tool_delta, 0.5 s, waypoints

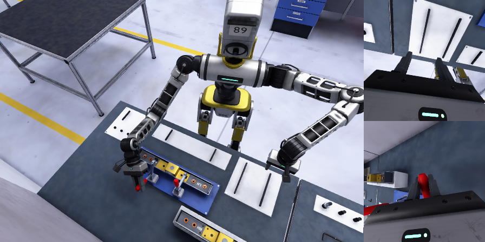R -237 951 292, 17 68 -72, -87 44 22, 21. L 360 895 342, 1 100 0, -88 0 48, 61. Base. Camera 1067, -4 82 57, 100 5 0

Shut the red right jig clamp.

R502492487502514492479 L500500500 B500500500
